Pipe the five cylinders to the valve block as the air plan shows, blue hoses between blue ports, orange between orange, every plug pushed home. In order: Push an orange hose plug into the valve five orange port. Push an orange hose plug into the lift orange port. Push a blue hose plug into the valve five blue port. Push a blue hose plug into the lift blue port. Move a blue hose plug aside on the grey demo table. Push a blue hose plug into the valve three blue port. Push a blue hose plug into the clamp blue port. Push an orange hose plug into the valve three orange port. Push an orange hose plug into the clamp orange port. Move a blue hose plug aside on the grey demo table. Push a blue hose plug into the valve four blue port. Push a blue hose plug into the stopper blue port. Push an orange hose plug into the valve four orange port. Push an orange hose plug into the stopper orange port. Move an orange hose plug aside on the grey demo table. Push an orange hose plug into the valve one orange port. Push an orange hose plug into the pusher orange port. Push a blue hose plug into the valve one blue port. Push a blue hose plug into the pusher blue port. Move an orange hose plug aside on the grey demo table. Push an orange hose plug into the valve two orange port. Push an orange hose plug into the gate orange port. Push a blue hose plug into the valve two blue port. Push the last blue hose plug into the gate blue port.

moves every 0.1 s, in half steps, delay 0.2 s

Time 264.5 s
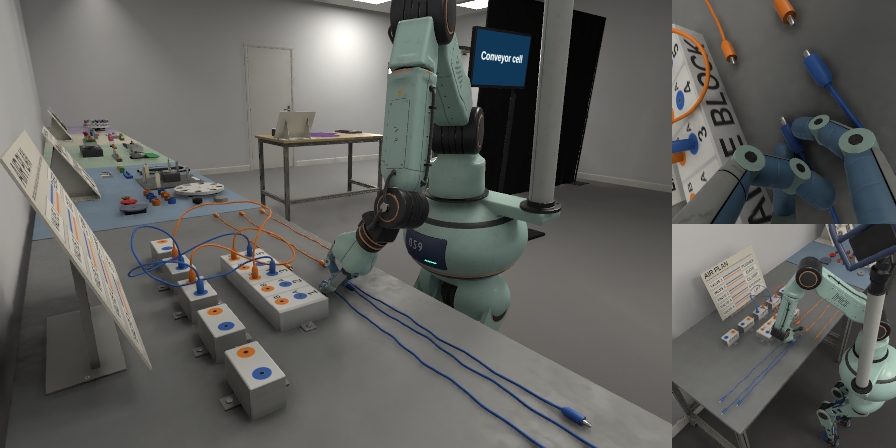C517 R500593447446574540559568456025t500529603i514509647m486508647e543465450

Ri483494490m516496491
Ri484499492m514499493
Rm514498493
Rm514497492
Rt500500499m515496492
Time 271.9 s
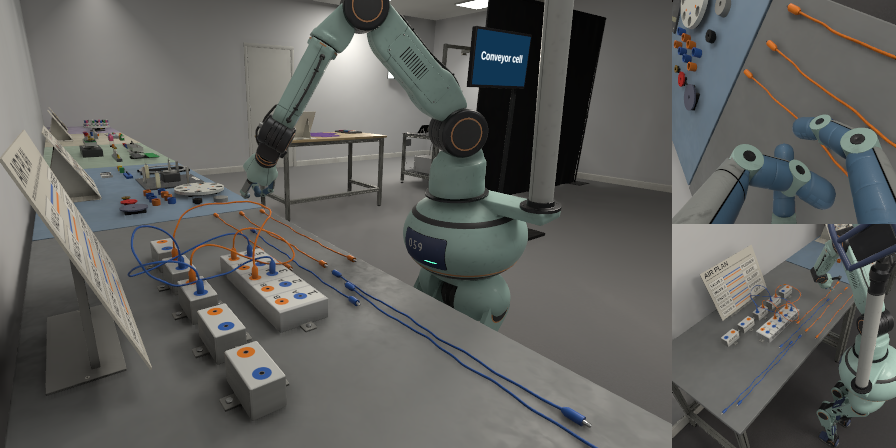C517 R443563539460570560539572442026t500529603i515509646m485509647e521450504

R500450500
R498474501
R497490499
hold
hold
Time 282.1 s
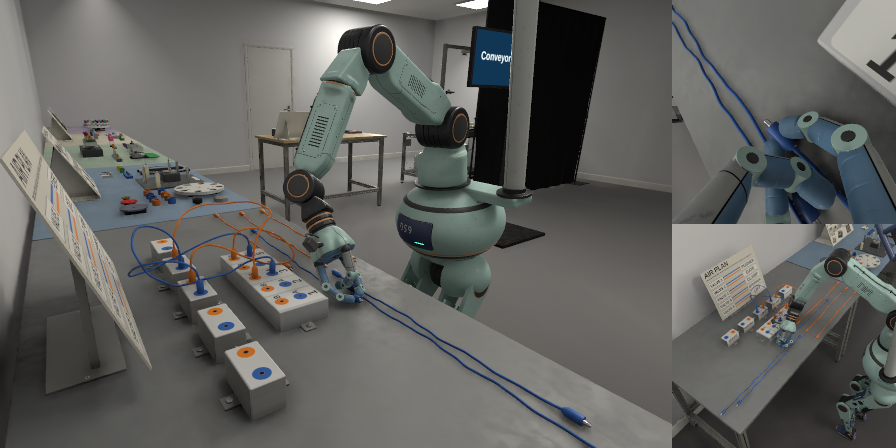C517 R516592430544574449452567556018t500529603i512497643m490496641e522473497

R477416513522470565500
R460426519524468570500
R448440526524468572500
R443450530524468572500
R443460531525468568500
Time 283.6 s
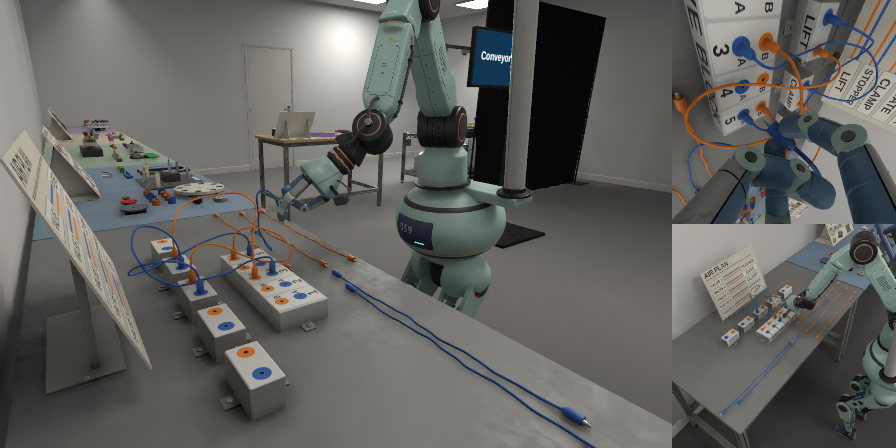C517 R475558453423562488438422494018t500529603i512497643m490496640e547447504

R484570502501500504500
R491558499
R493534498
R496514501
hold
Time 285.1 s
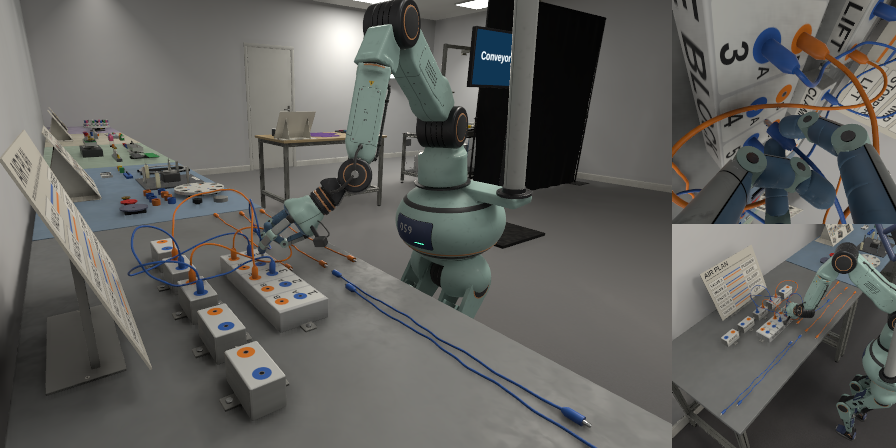C517 R465577456419558487443418491018t500529603i512497643m490496640e535462495

hold
R497510497502498506500
R492518496505496513500
R494514496504496511500
hold
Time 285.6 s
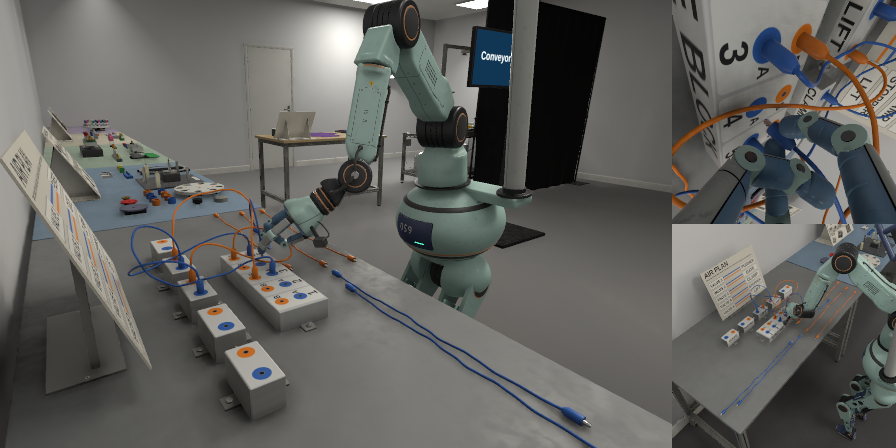C517 R465578455419557487444418490018t500529603i512497643m490496640e535463494

hold
hold
hold
hold
hold
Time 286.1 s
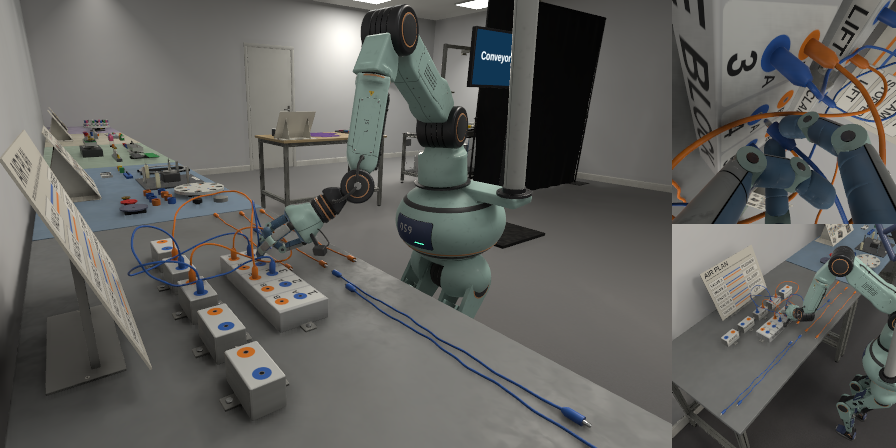C517 R464579455416553487449415487018t500529603i512497643m490496640e534466492

hold
hold
hold
hold
hold
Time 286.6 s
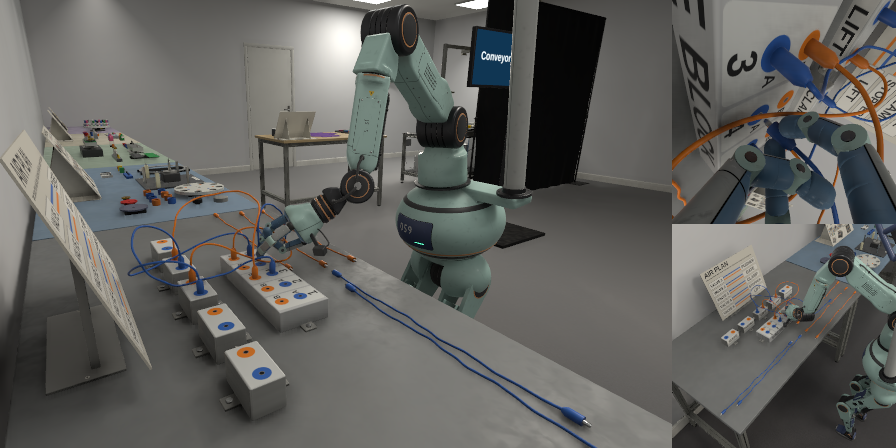C517 R464579455416553487449415488018t500529603i512497643m490496640e534466492

hold
hold
R501504502
R499508503
R499512503
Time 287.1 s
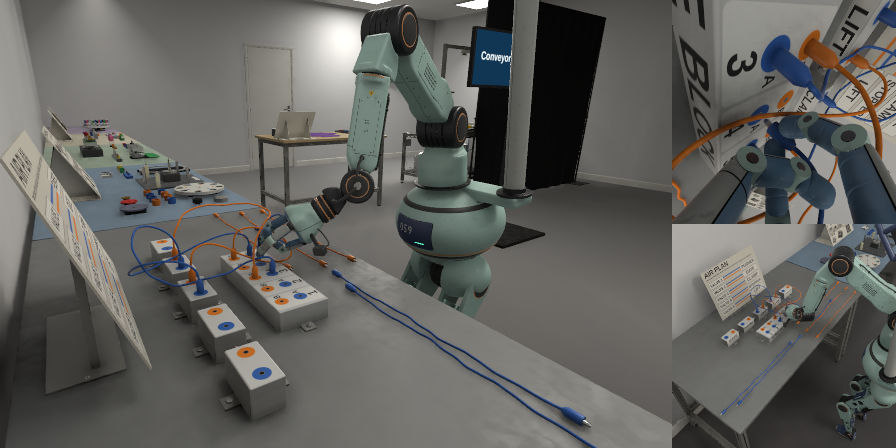C517 R464579455416553487449415488018t500529603i512497643m490496640e534466492

R500514500
hold
hold
hold
R501508502
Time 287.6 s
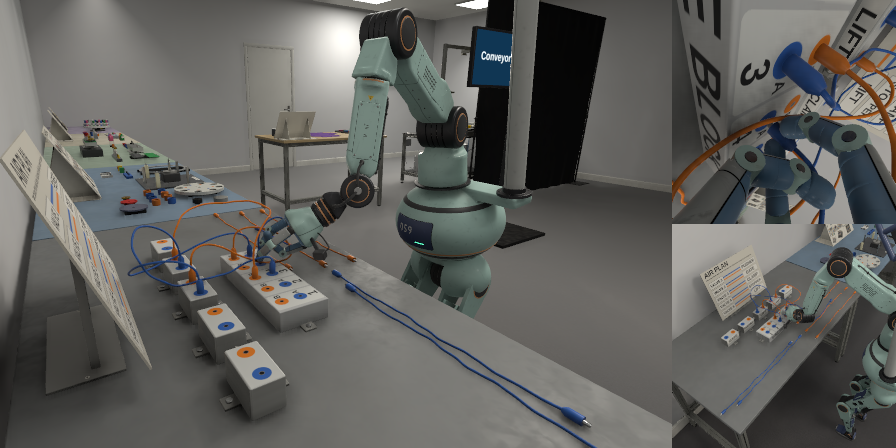C517 R464581455416553487449415488018t500529603i512498643m490497640e533468491

R501512502
R501514502
R500514500
R500508500
R498500501
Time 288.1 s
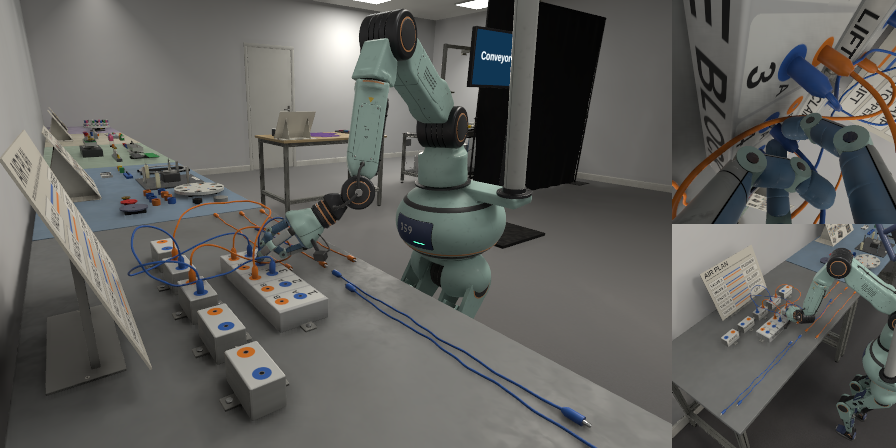C517 R464582455416552486449415488018t500529603i512500643m490498641e533468491

hold
hold
hold
Ri510506499m489506500
Rm490506499
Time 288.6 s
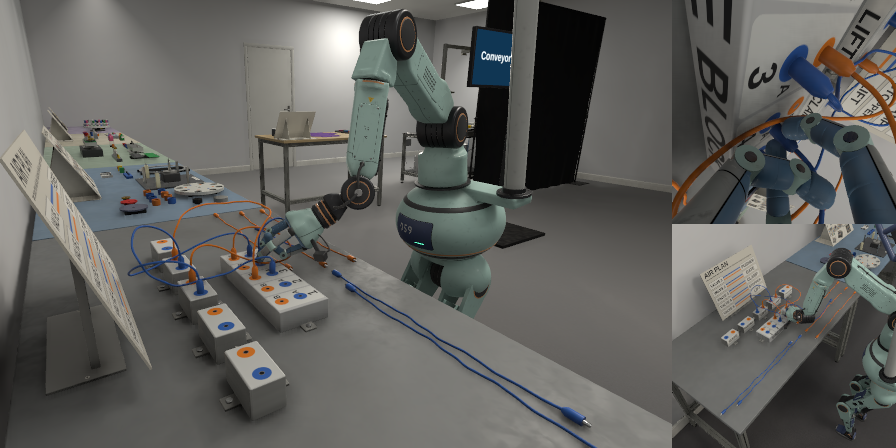C517 R464582455416553487449415488018t500529603i512500643m490498641e533468491

Rt500500499i510506498m490506498
Ri507505501m492506502
Ri499503503m500504505
Ri494501504m507502504
Ri493500503m507501503
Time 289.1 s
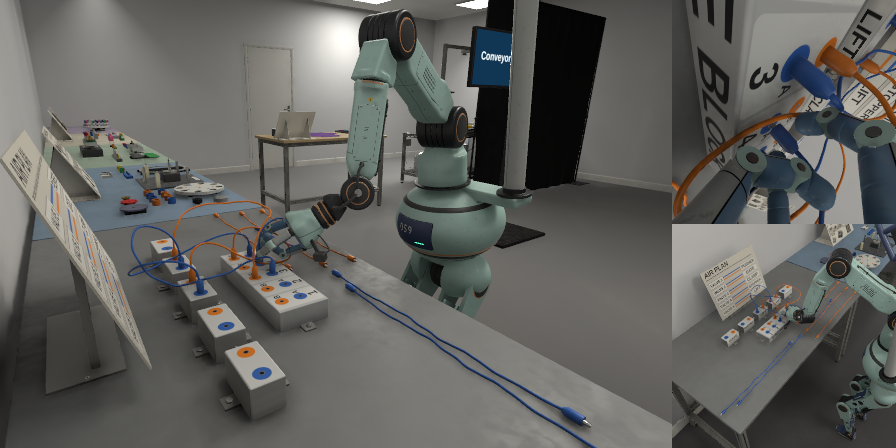C517 R464583455416553487449415488033t500529602i522507642m479505640e533468491

Rt500500501i495500502m504501503
hold
hold
hold
R506490500
R511480502
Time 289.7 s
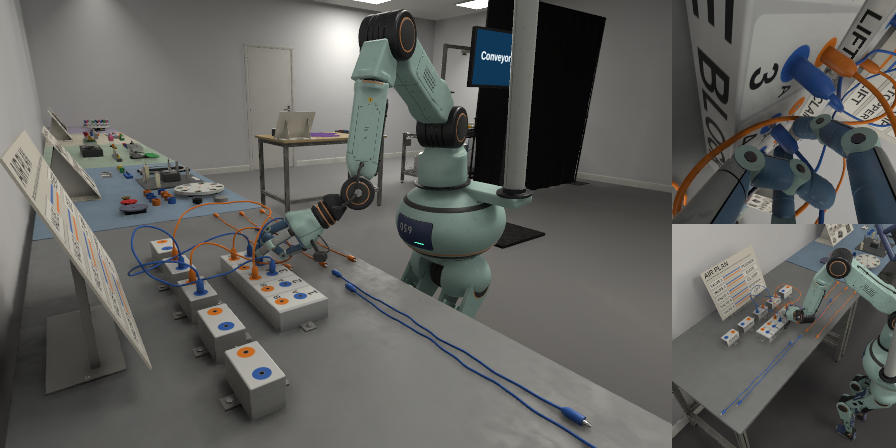C517 R464583455416553487449415488026t500529603i515508646m485508646e533468491

R510484503
Rm500501500
hold
hold
hold
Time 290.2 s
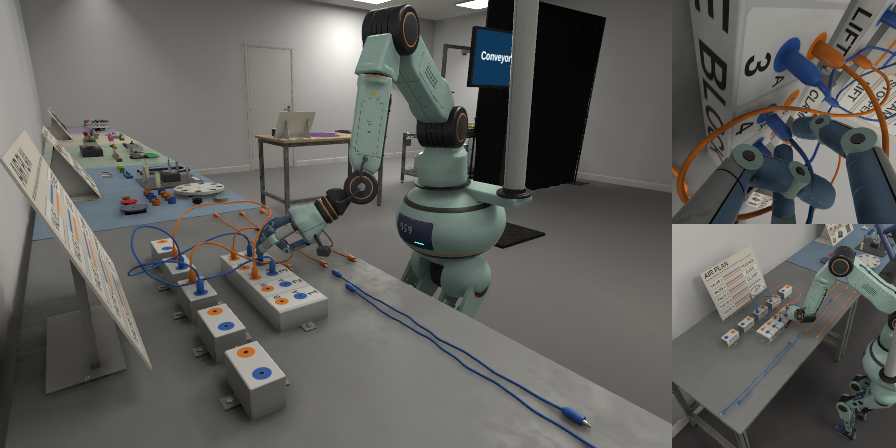C517 R466580456416553487449415488026t500529603i515508646m485508646e534466492

Ri490495499m508495500
Ri480489487m520488487
Ri480489487m520488487
Ri480490486m520490486
Ri479493485m521493485
Ri479494485m522495485
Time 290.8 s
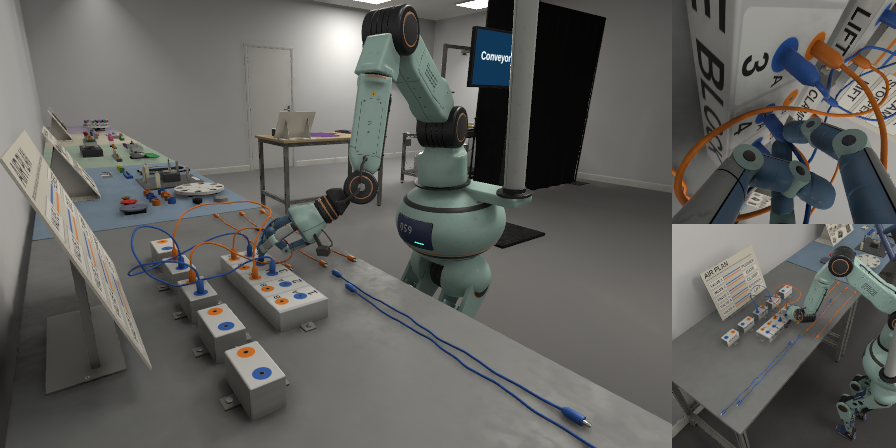C517 R466579456416553487449415488016t500529603i509502643m491502644e534466492

hold
Rt500500499i479495486
Rm521495486
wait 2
R497504497
R492504495
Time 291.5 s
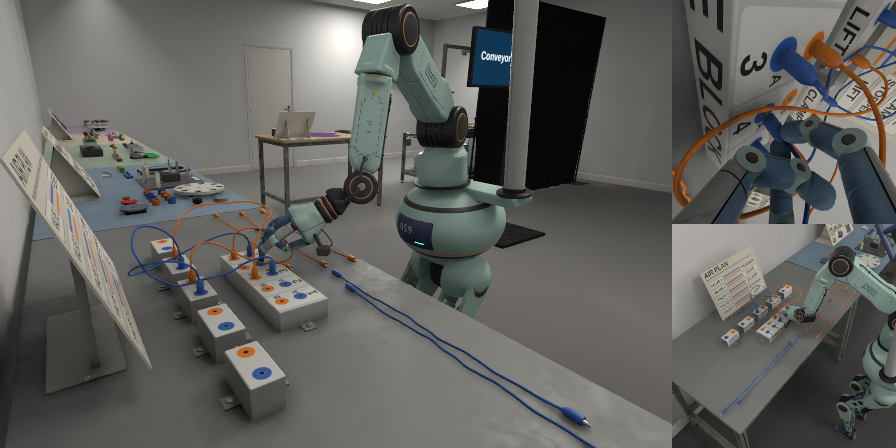C517 R466579456416552486449415488015t500529602i509501643m491501643e534466492

hold
R497508499
R500514500
R501522502
R501526502
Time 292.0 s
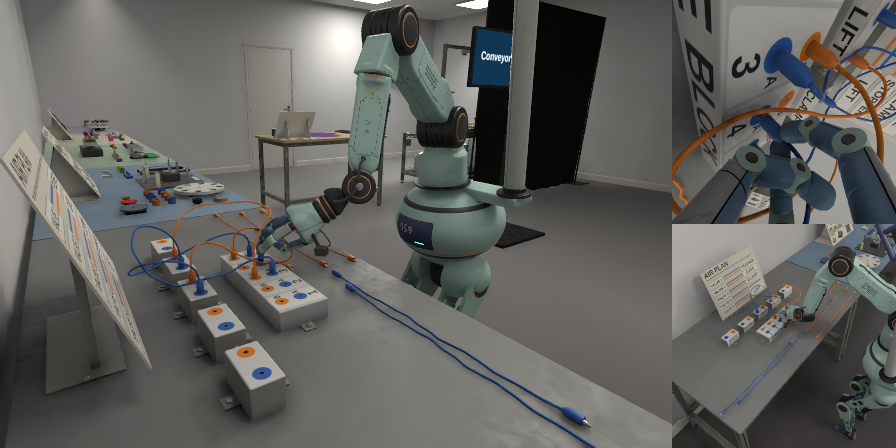C517 R465579455416552487449415488015t500528602i509501642m491501643e534466492

R500530500
R500526500
hold
R498510501
R496502501
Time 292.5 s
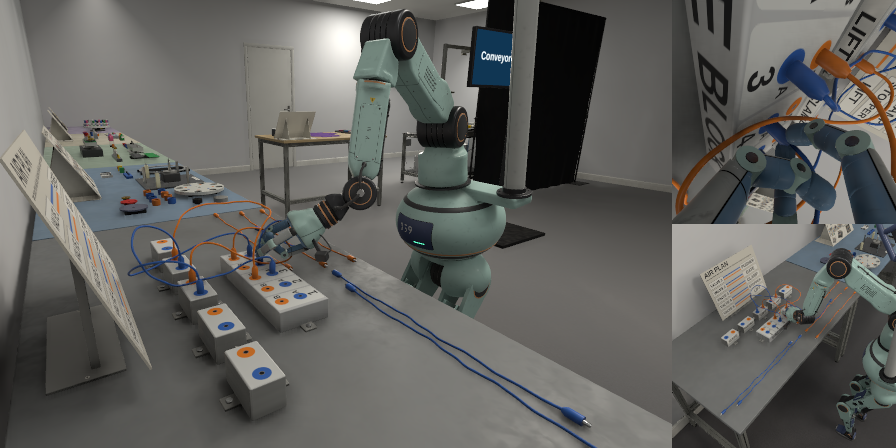C517 R465582455416552486449415488018t500529602i508506643m490507644e533468491

R498502501
Ri479492486m521491486
Rm521493486
hold
Rt500500499i496500496m504500496
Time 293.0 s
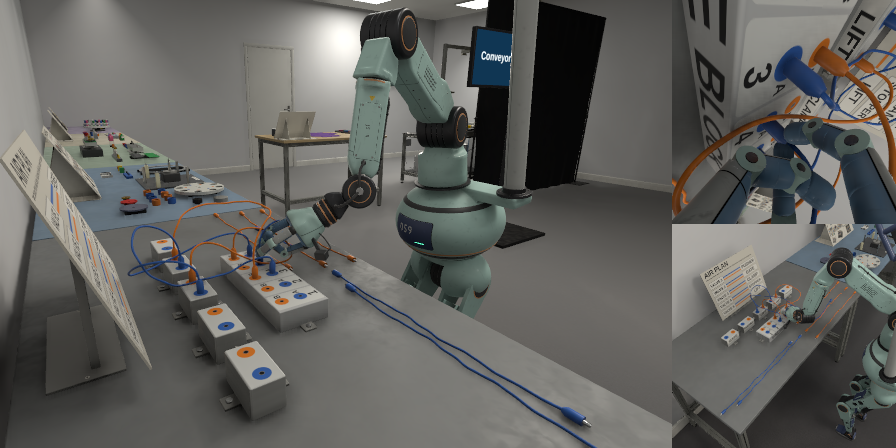C517 R465581455416552487449415488016t500528602i509504643m491505643e533468491

Ri510506499m490505499
Rm490505498
R500502500t500500501i510504498m490504498
Ri505502502m495502502
Ri499500504m501500504
Ri495498503m506498503
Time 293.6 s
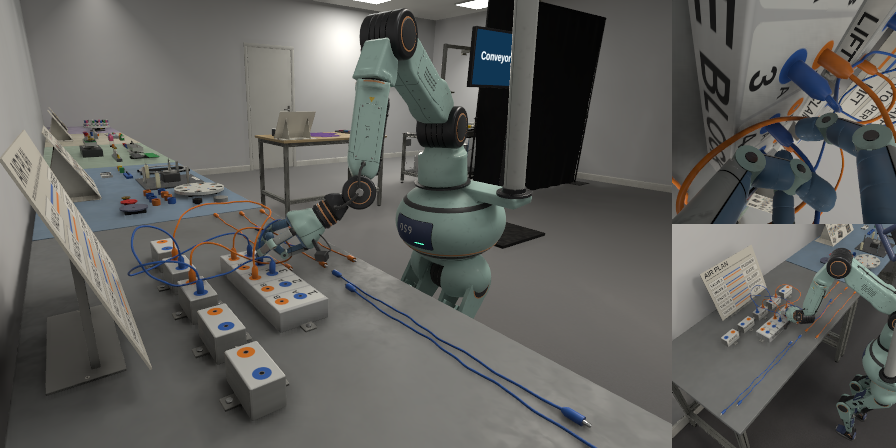C517 R465582455416553487449415488031t500529602i518510641m481510641e533468491

Ri496498503m505498503
hold
hold
hold
R523486504
R544468509
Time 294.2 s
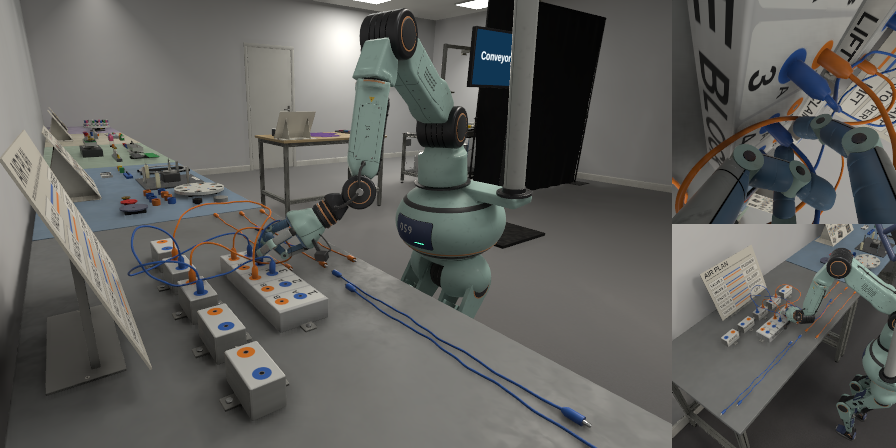C517 R465582455416553487449415488027t500529602i516509646m485509646e533468491

R553446510
R548432508
R529420504
R510416503
R501422502
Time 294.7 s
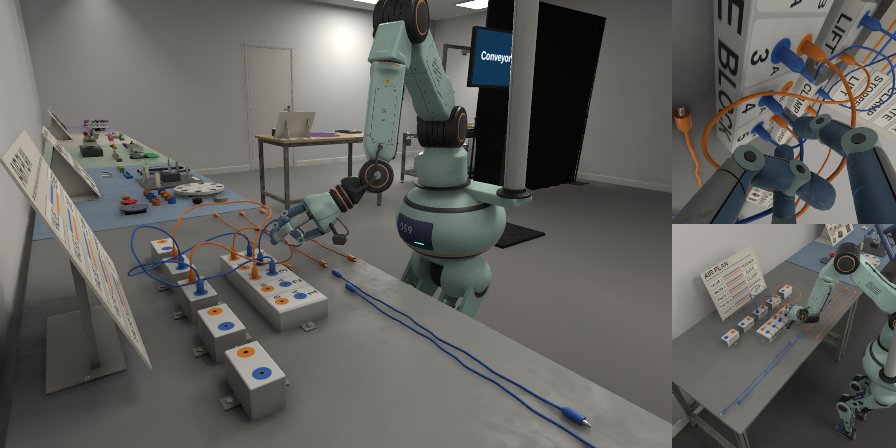C517 R475571457416553486449415488026t500529602i515508646m485509646e541458495

R500434500
R499460498
hold
hold
hold
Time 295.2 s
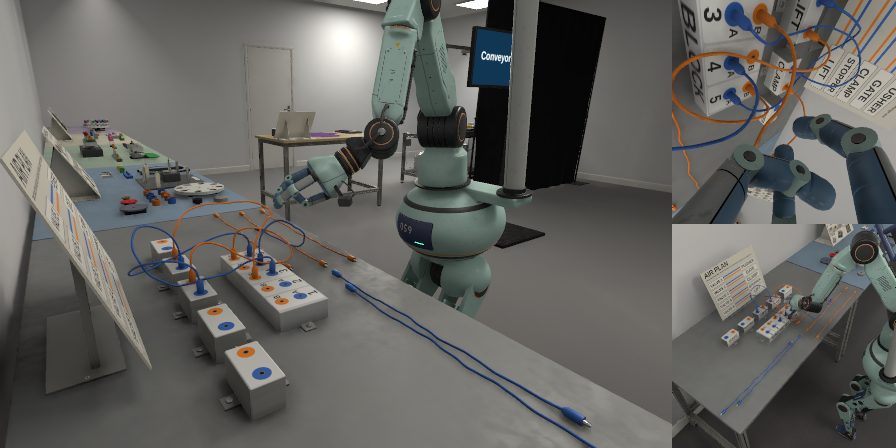C517 R477553457416553487448415488026t500529602i515508646m485509646e549445505

R489498534502506499500
R476496568508510499500
R470494588528502500500
R470494588549492499500
R470496586564484496500
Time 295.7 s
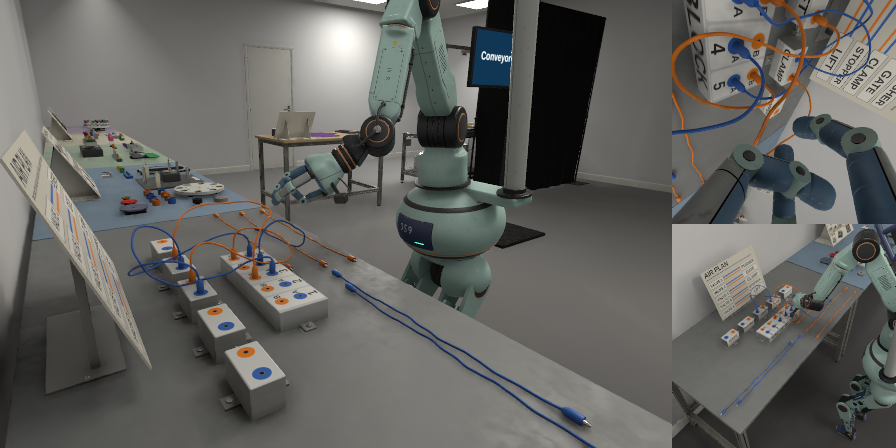C517 R474553464416554491448416487026t500529602i515508646m485509646e548444508

R472496585574478492500
R472494585574476488500
R470496588575474485500
R468496588574472481500
R468498586572474476500
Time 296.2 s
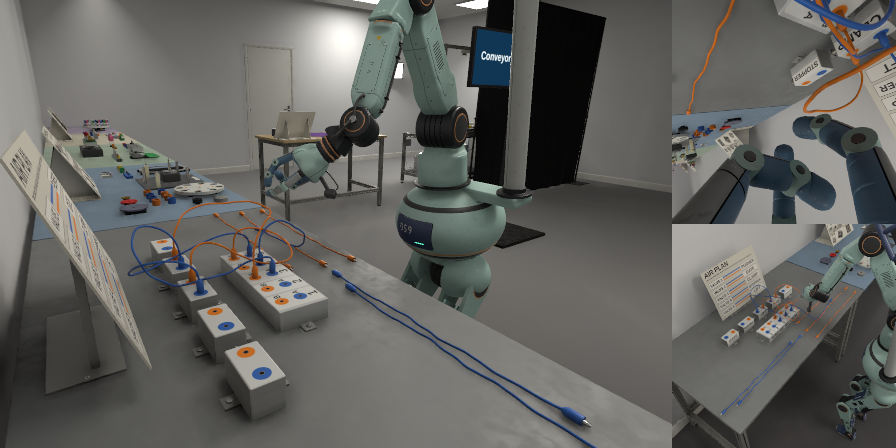C517 R467552489420558511449442436026t500529602i515508646m485509646e546441517

R468504586571474472500
R468512586569472468500
R471524583565470463500
R473536578561470458500
R475548565557468453500
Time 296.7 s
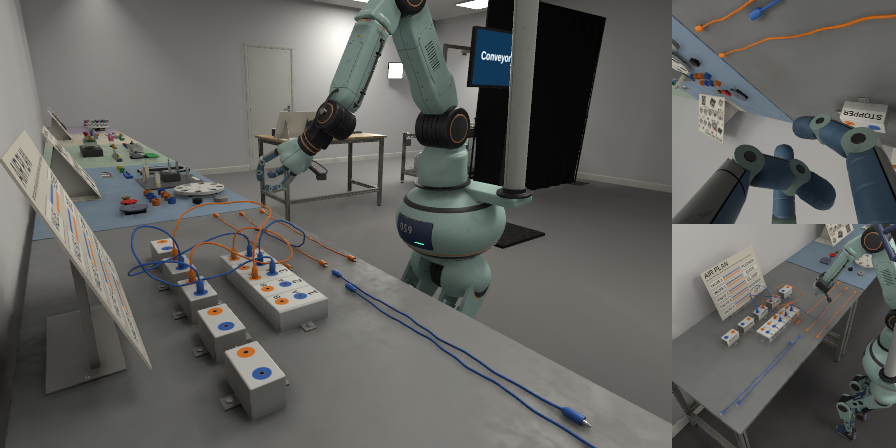C517 R459552514430563532465509407026t500528602i515508646m485509646e541440523

R479560553555464452500
R485570540550460450500
R489576528543458450500
R490574521537464455500
R492570518529472462500
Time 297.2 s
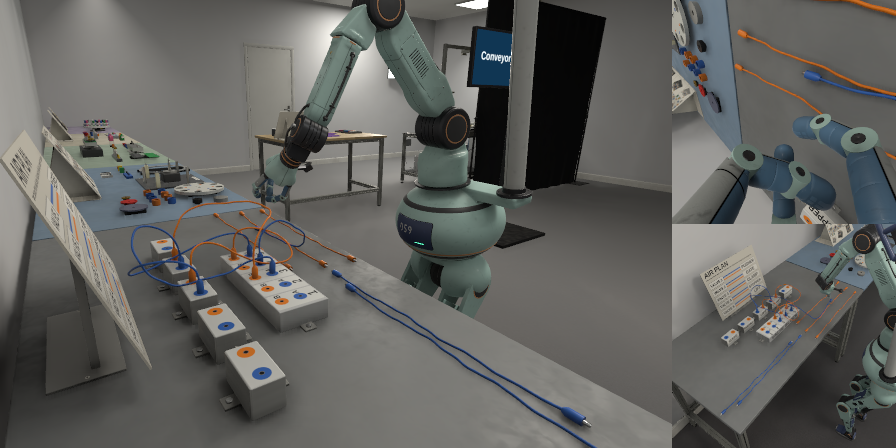C517 R454567531447570547511561422026t500529602i515508646m485509646e528449523

R495560515516484475500
R496548512506494487500
R498526507
hold
R500500500
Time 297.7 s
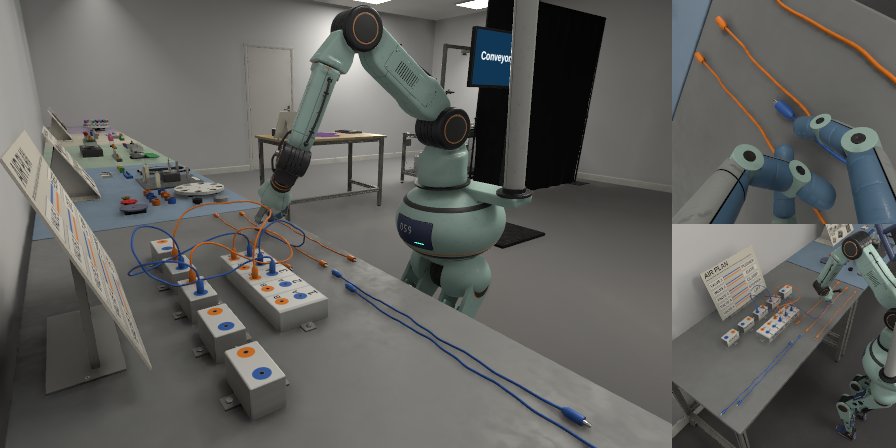C517 R452585536459574553545567441026t500529602i515508646m485509646e516462520

hold
R498502501
R488506513500498500500
R475510526500494500500
R469512533500492500500
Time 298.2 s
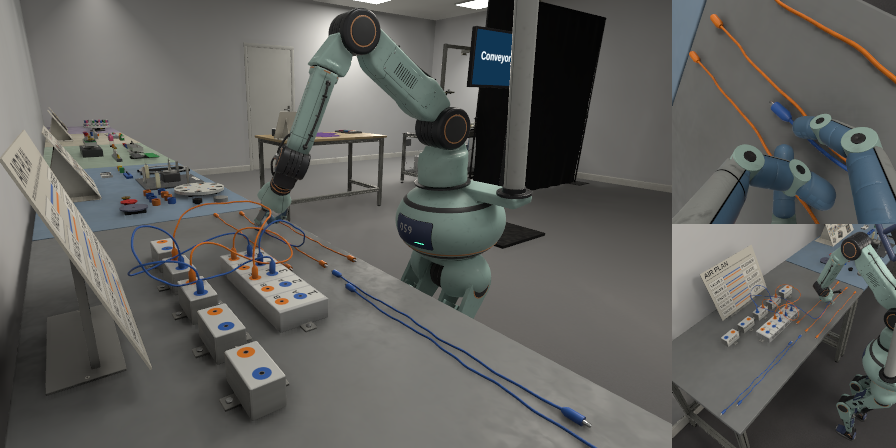C517 R452586536459574553546567441026t500529602i515508646m485509646e515462520

R471514530500492500500
R481522518500494500500
R494526507
R500528500
R502524499
